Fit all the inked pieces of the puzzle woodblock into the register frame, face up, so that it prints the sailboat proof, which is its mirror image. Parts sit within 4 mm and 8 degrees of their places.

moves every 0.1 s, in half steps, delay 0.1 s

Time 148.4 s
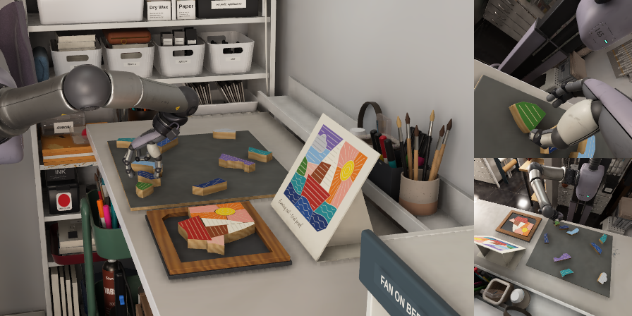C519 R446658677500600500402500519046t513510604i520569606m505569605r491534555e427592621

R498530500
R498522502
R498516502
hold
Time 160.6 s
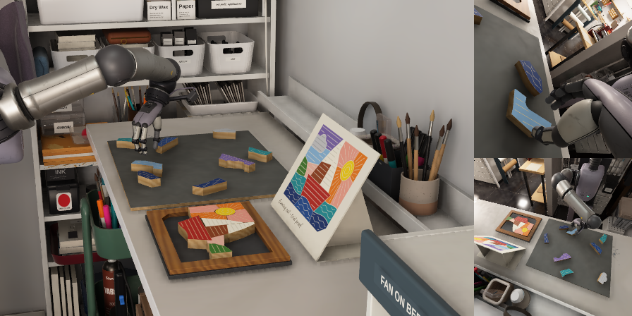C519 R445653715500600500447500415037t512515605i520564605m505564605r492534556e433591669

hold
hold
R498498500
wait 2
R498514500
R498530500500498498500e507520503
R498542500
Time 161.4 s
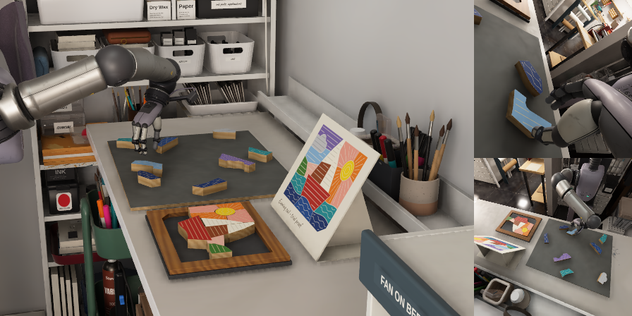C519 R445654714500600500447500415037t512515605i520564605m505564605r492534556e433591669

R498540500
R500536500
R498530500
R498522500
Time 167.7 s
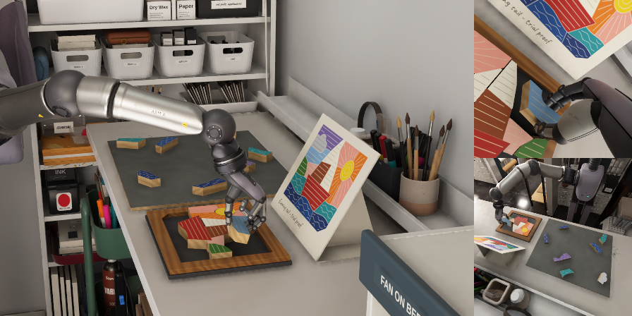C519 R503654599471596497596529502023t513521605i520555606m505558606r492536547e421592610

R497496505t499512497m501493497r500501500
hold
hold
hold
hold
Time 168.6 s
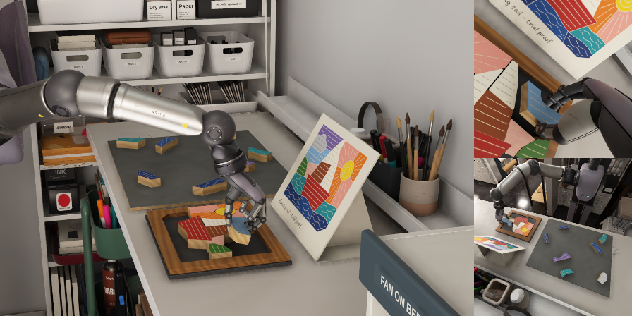C519 R502655599471596498596529501023t511521604i520554606m506558605r492536547e421592610

R498516502
R498516500
R498516500
R496516501
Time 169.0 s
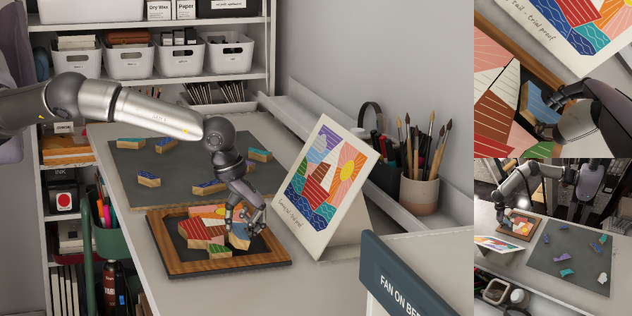C519 R503658599471596498596529500023t512521604i520554606m506558605r492536547e421593610

R496516503e499512492
R496514503
R494510501
R490506497
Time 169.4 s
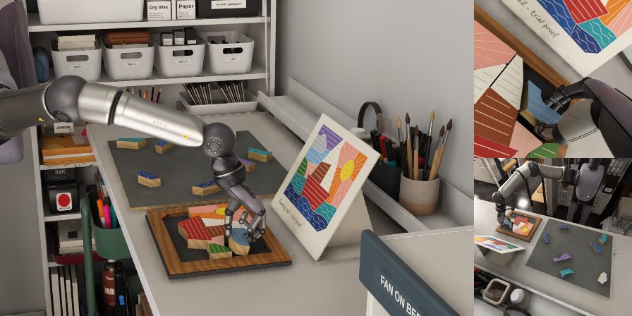C519 R502661599471596498596529500023t512521604i520554606m506558605r492536547e421595610

R490502497
R490500499
hold
R496498501t502512497i498494498m499493498
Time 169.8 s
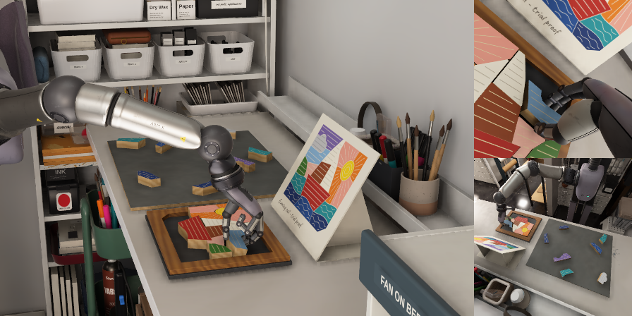C519 R501662598471596498596529500023t512521604i520554606m506558605r492536547e420595609

hold
hold
hold
hold
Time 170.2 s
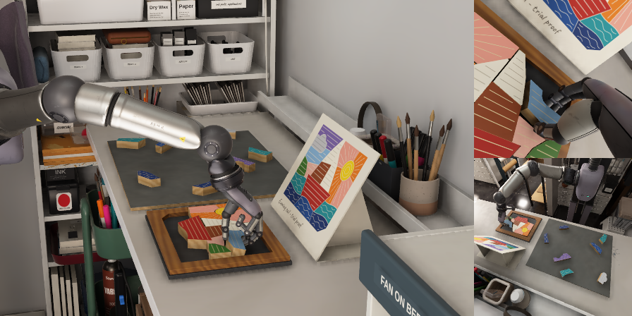C519 R501662598471596498596529500023t513520605i519554605m506557605r492536547e420594608

R498498502500494500500
R498498502500486500500
hold
hold
hold
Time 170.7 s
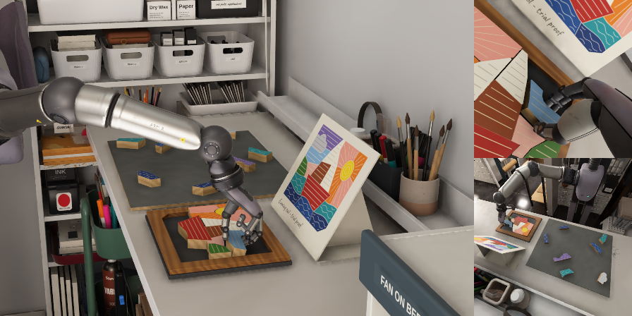C519 R501662598471596496595529505023t513520605i519555605m506557605r492536547e420595608

hold
hold
Rt500506499i500497499m500497499
Rt500501500i500499500m500499500
R498498502t500499500i500502500m500502500
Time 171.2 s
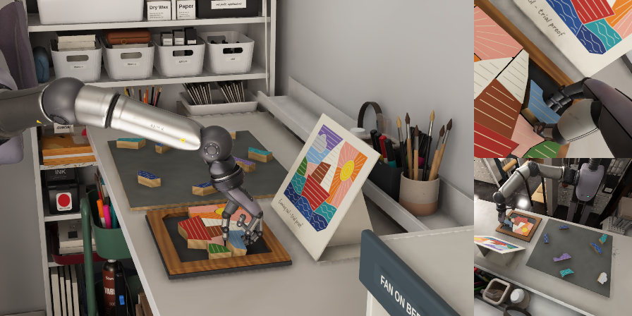C519 R501662598471596496595529506023t513520605i519555605m506557605r492536547e420595608

Rt500498500i500503500m500503500
Rt500497500i500504500m500504500
Rt500496500i500504500m500504500
Rt500498500i500504500m500502500r500499503
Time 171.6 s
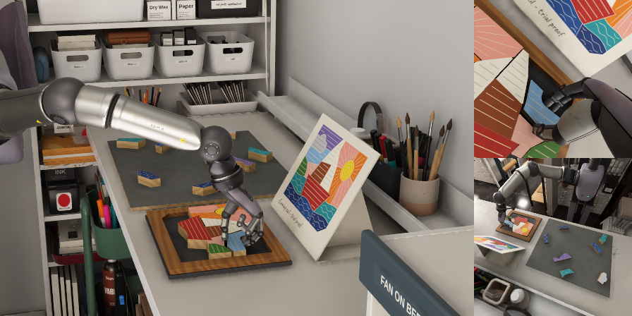C519 R501662598471596496595529506029t513518605i519558605m506560605r492536547e420595608

Ri500503500r500498505
Rr500498506
Rr500499505
R496498501
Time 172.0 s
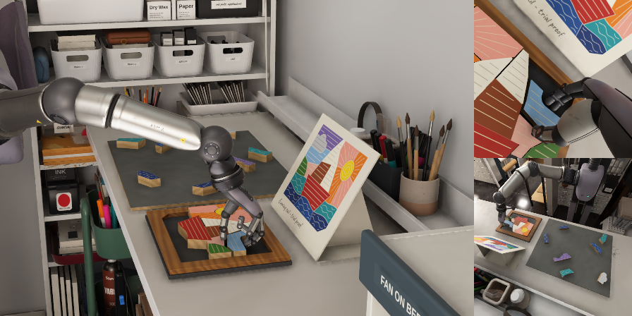C519 R501662598471596496595529506034t513516605i519562605m506562605r492534552e420595608

R490496501r500500502
R488496502
R486496502
R488496502
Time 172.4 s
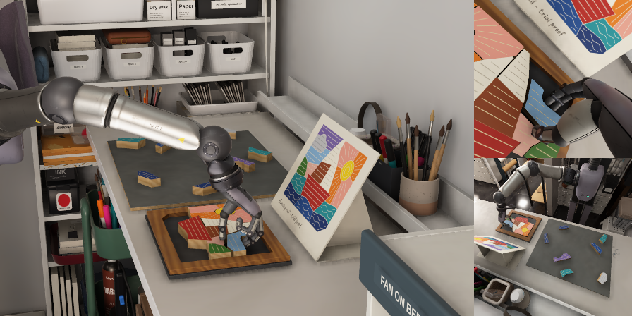C519 R500662598471596496595529506034t513516605i519562605m506562605r492534555e419595607

R490496501
R494496501
R498494500
R500492502
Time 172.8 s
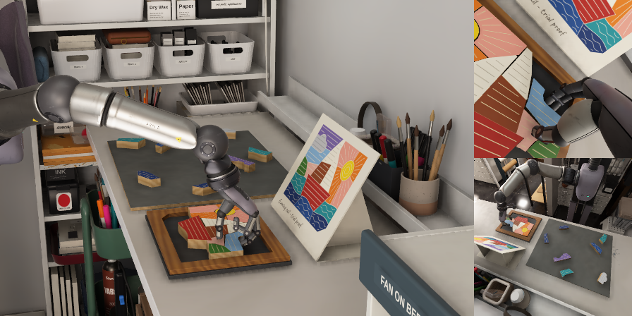C519 R499662598471596496595529506034t513516605i519562605m506562605r492534555e418594606

hold
R500496502
hold
hold
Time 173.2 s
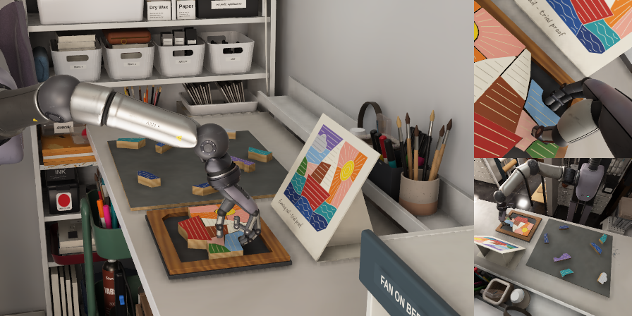C519 R499661598471596496595529506034t513516605i519562605m506562605r492534555e418594607

hold
R498482502t500493500i501508500m499508500
R499466504t500484500i501517500m499516500
R499454508t500481500i500519500m500519500
R499450518500500498500
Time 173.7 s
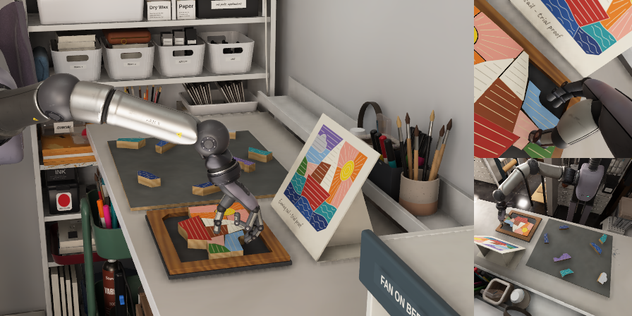C519 R499658598471596496595529506056t512505605i520574606m505574606r492534555e418593607

R498456545499500496500
R500466573499502494500
R504478611499502494500i500501500
R504488641499504492500e504452542
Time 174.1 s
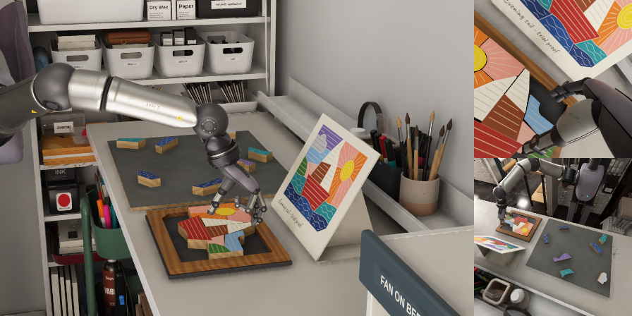C519 R500652606473596496596527506075t512495605i520583606m506583606r492534555e417588608

R505494659501504490500
R505496665501506490500
R504498667503506490500
R506498669503506490500
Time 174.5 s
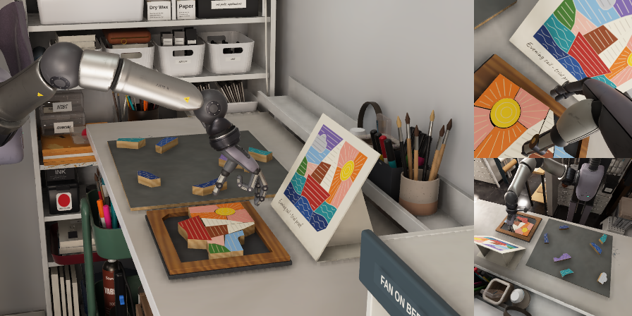C519 R501651631478597496597522503076t512495605i520584606m506583606r492534555e418580617

R504500669503504490500
R504500669500504488500e524474608
R504500669500504488500
R504500671500504488500
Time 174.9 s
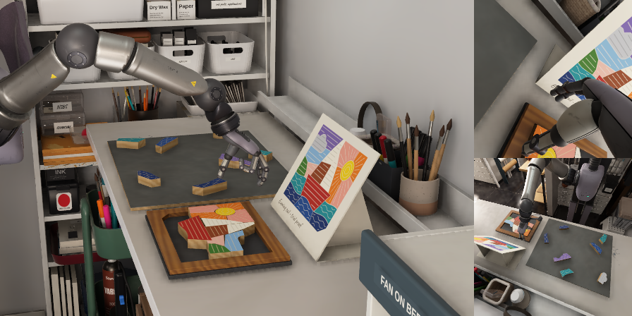C519 R503651658484599497599516500076t512495605i520584606m506583606r492534555e422574633

R506498671503504490500
R504500671503506490500
R504500669503506490500
R504500669502504488500
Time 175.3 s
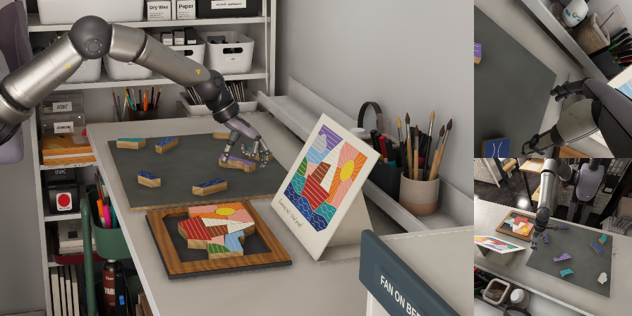C519 R505651685490599498599510497076t512495605i520584606m506583606r492534555e424573653

R504498671502504488500e504544615
R504498669502504488500
R504500657503504490500
R502500639503504492500
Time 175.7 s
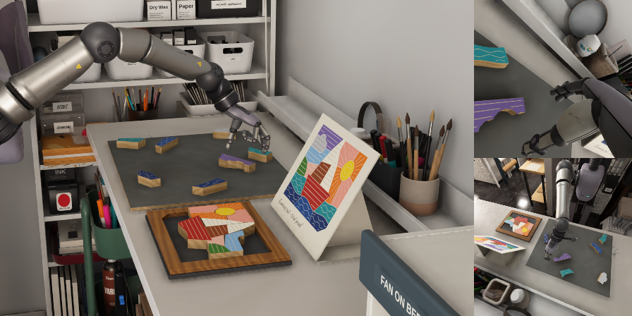C519 R506651712496600499600504495076t512495605i520584606m506583606r492534555e425579672

R501500607501504494500
R499498575501502494500
R498498543
hold
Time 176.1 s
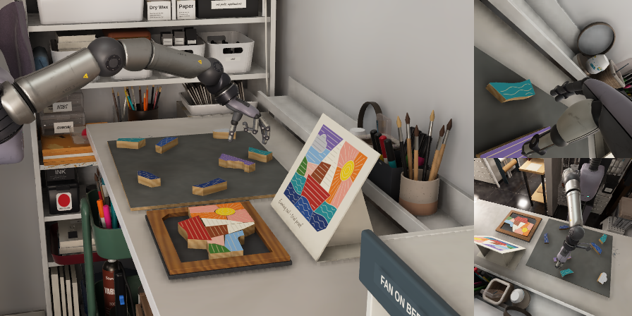C519 R507651729499600500600501493076t512495605i520584606m506583606r492534555e425590685

hold
hold
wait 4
R500498498
hold
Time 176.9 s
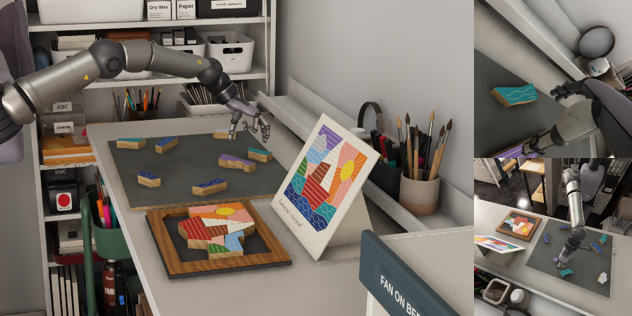C519 R507651731500600500600500493076t512495605i520584606m506583606r492534555e425591686

hold
hold
hold
B500503500
B500513500
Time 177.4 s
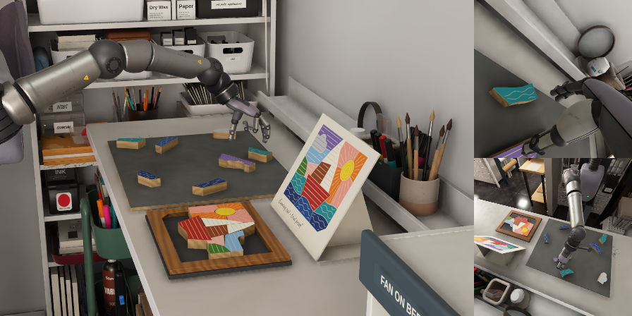C519 R507651731500600500600500493076t512495605i520584606m506583606r492534555e425591686

R496498503 B500526500
B500538500
B500548500
B500556500
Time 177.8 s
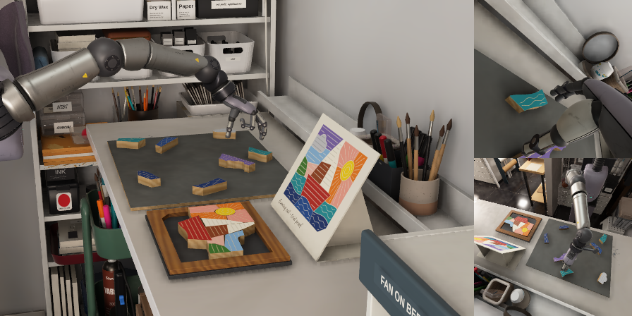C519 R504651740500600500600500493076t512495605i520584606m506583606r492534555e422591696

B500561500
B500562500
B500560500
B500555500
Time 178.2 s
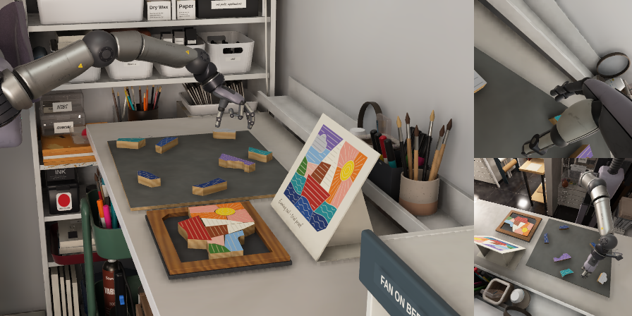C519 R497651765500600500600500493076t512495605i520584606m506583606r492534555e415591721

B500547500
B500536500
B500524500
B500511500
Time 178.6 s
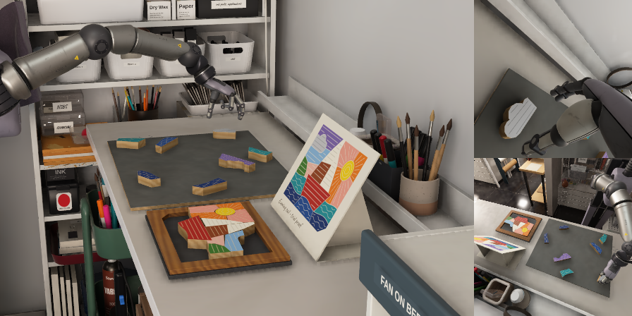C519 R490651786500600499600500493076t512495605i520584606m506583606r492534555e409591741

hold
hold
R501522494 B500500500
R503546493
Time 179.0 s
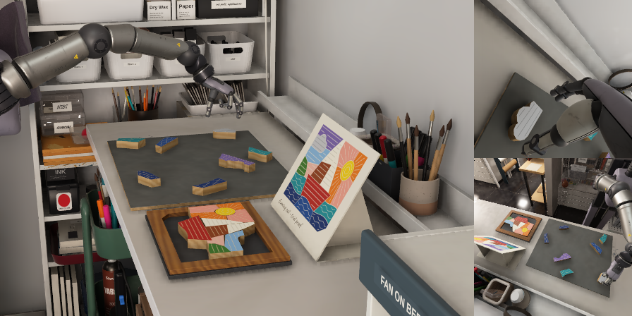C519 R490651788500600500600500493076t512495605i520584606m506583606r492534555e408591743

R501556496500500500500
R501550496
R499538496
R498530498
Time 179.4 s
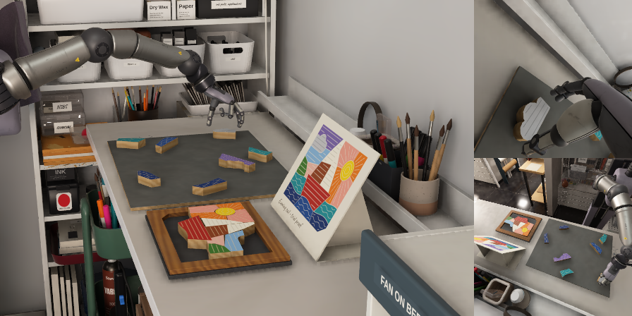C519 R491659787500600500600500493076t512495605i520584606m506583606r492534555e409594744

R498520500
R496514503
R498508500
hold
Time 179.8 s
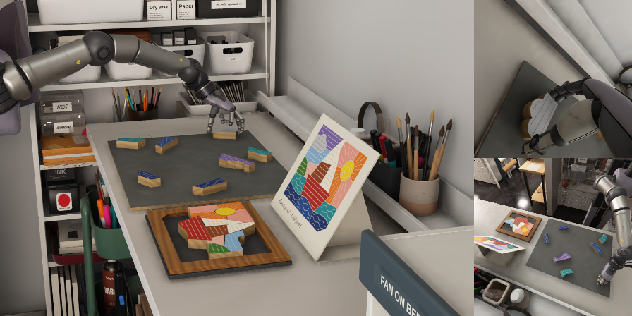C519 R491663787500600500600500493076t512495605i520584606m506583606r492534555e409596744

R498500500
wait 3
Rt500503500i500497500m500497500
Rt500504500i500496500m500496500
Ri500496500m500496500
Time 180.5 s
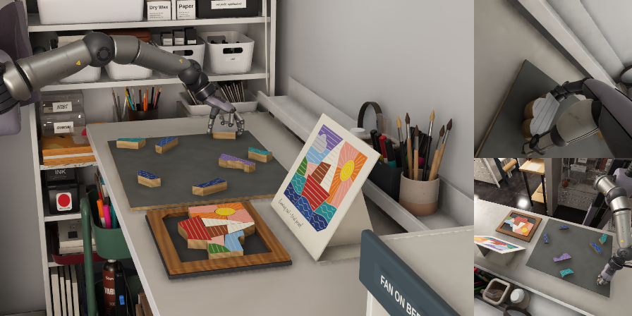C519 R491664787500600500600500493074t513496605i520583606m506583606r492534555e409597745

Rt500503500i500496500m500496500
Rt500503500i500496500m500496500
Rt500503500i500496500m500495500
Rt500498500i500501500m500495500
Rt500503500i501500500m500499499
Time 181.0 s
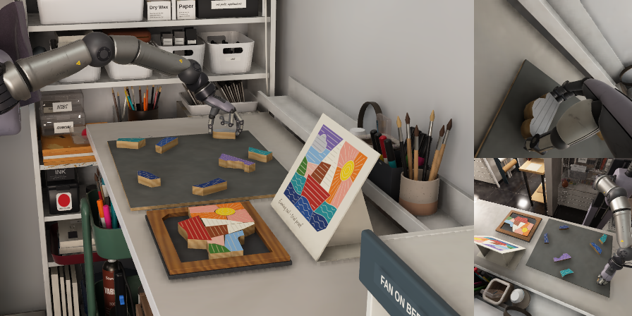C519 R491664787500600500600500493064t513500605i520576606m506576606r492534555e409597745

Rt500509500i500497500m500499499r500500498
Rt500514501i500495501m500497500
R498496500t500511501i499495500m500495500r500500498
R498486500t501511500i499493500m500493500r500500498
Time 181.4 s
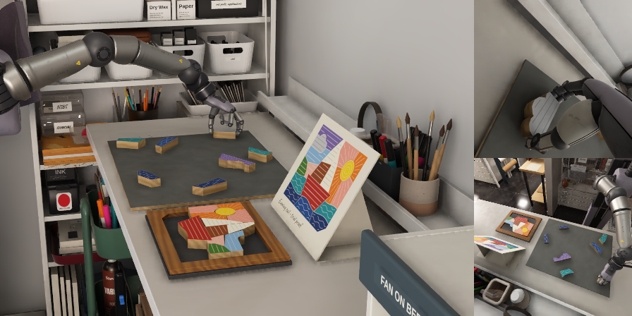C519 R491664787500600500600500493062t512502605i520577606m506577605r492534553e409597745

R498474498r500500498
R497462492500502500500r500500498
R495456482500506500500t500512500i500494500r500500498
R496450456502514500500
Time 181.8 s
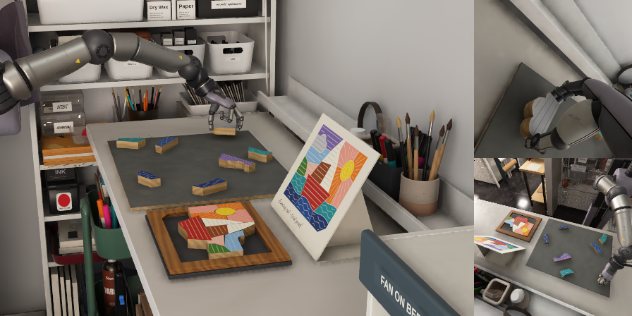C519 R491660786500600500600500492061t513502605i520576605m506575605r492534551e409595744

R495450424502524502500r500500498
R493462382502536502500
R491476352502546502500
R488488332502554502500r500501498e486436445
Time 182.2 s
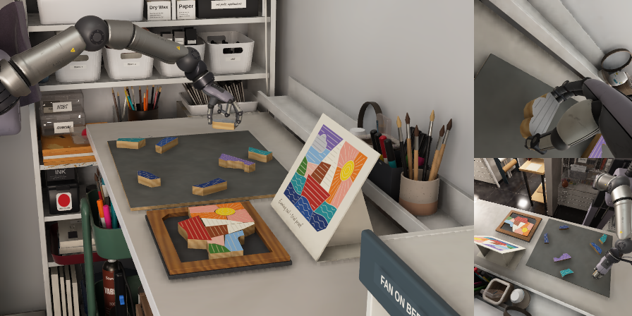C519 R490653773500600501598501478061t513502605i520576605m506575605r492534549e407586740

R489494324503556504500
R489496322501556504500
R489498322501556504500
R489498322501556504500
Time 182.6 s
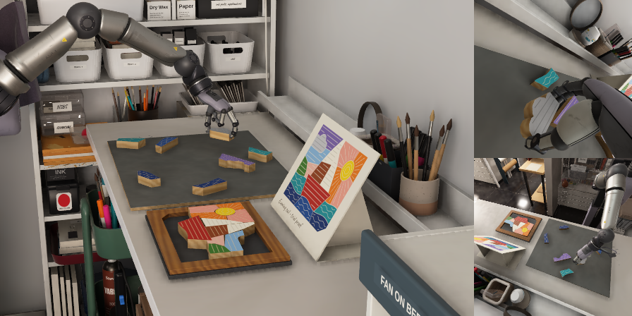C519 R489653745499600503586503450061t513502605i520576605m506575605r492535547e405576731

R489498322501556504500
R489498322501556504500e509490436
R489500324501556504500e513498434
R489500324501558504500e516506431
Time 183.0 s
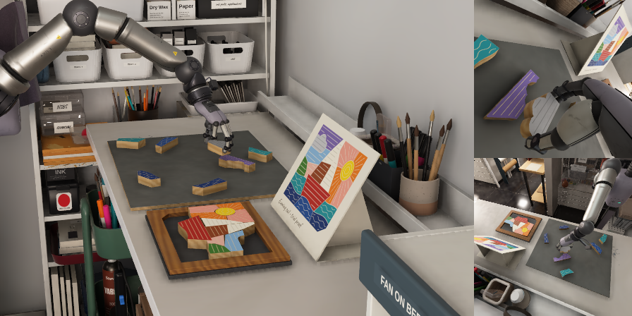C519 R487653716498600505567505425061t513502605i520576605m506575605r492535547e405573722

R491500325501556504500
R491498338501552504500
R491498356501546504500
R490502390500536502500
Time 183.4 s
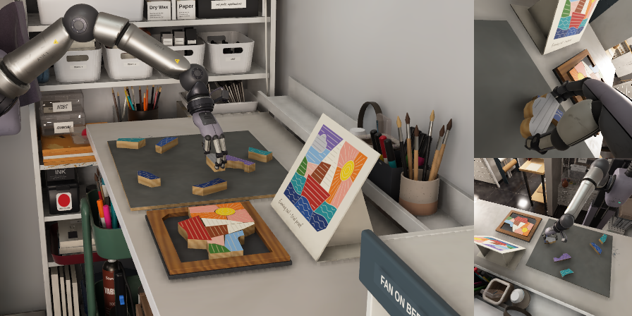C519 R486653688497600507541507409061t513502605i520576605m506575605r492535547e408574710

R493506422498524502500
R494504458498514500500
R497502480
hold
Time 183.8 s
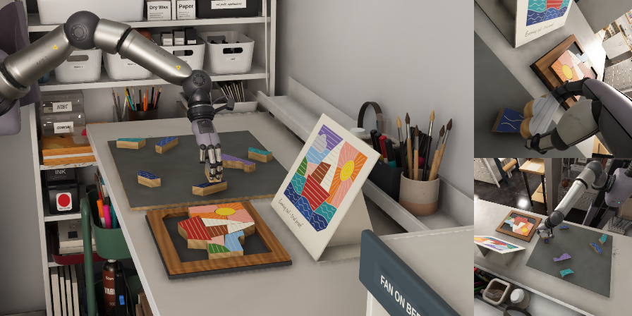C519 R485654676497600507528507404061t513502605i520576605m506575605r492535547e410578705

hold
hold
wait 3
R497496505
hold
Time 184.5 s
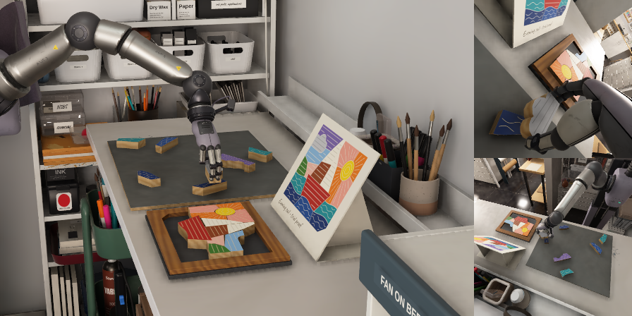C519 R486654675497600507527507404061t513502605i520576605m506575605r492535547e411578704

hold
hold
hold
B500498500
B500490500
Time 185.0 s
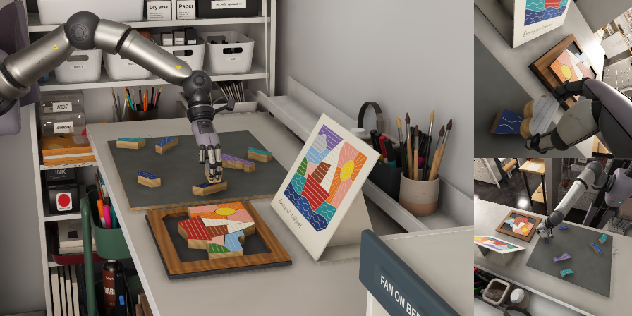C519 R485654675497600507527507404061t513502605i520576605m506575605r492535547e410578705

B500479500
B499467499
B499457499
B499449499
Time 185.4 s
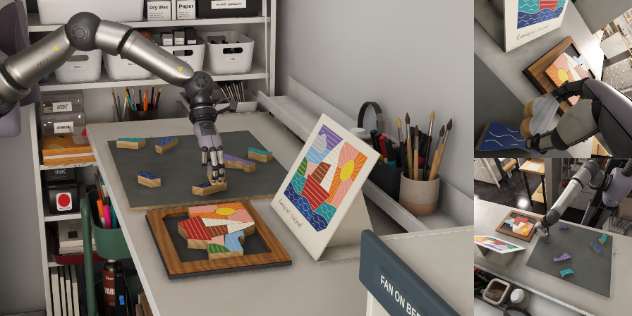C519 R488653668497600506527507404061t513502605i520576605m506575605r492535547e413578696

B499443499
B499438499
B500436500
B499435500
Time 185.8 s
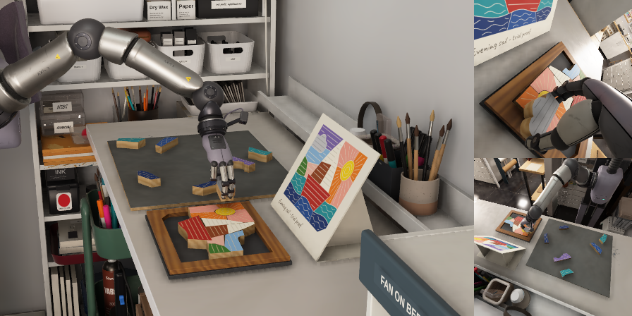C519 R494654643497600506527507404061t513502605i520576605m506575605r492535547e419578672

B499436499
B499439499
B499444499
B499452499
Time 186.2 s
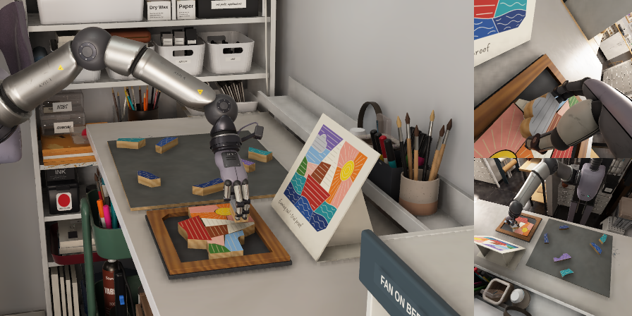C519 R502654615497600507527507404061t513502605i520576605m506575605r492535547e427578645

B500460499
B500470500
B500481500
B500492500
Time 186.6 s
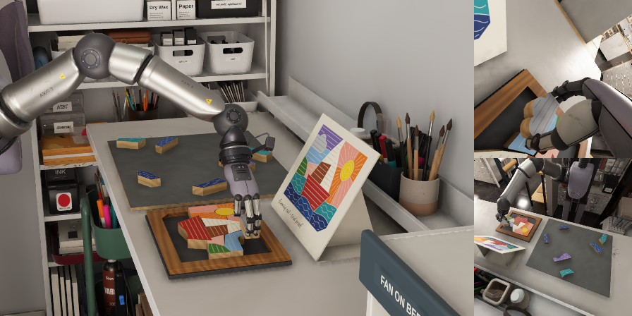C519 R507654597497600507526507404061t513502605i520576605m506575605r492535547e432578628

hold
hold
hold
hold
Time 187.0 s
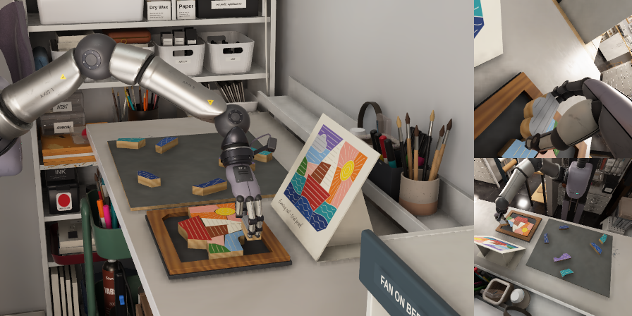C519 R507653597497600506526507404061t513502605i520576605m506575605r492535547e432578626

hold
hold
hold
R494510501500496500500
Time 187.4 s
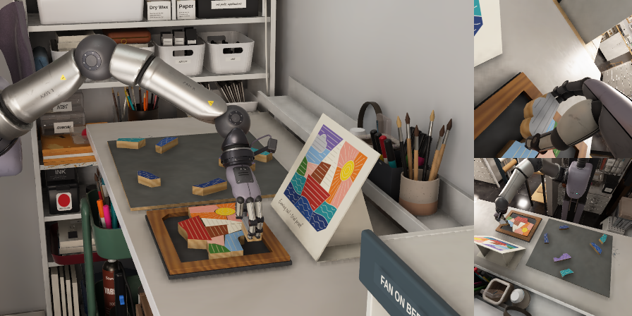C519 R507654596497600507526507404061t513502605i520576605m506575605r492535547e432578626

R492522499500492500500
R492526497
R494524499
R496518501
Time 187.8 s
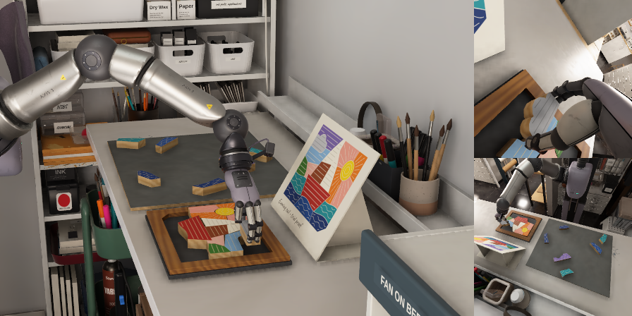C519 R507657596497600506529507405061t513502605i520576605m506575605r492535547e433578626

R498516502
R497510505
R495506507
hold
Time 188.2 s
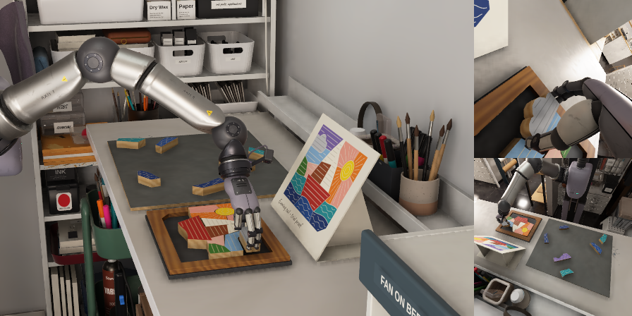C519 R506660596497600506530507405061t513502605i520576605m506575605r492535547e433579626

R495500507
R497502505
R496504503
hold
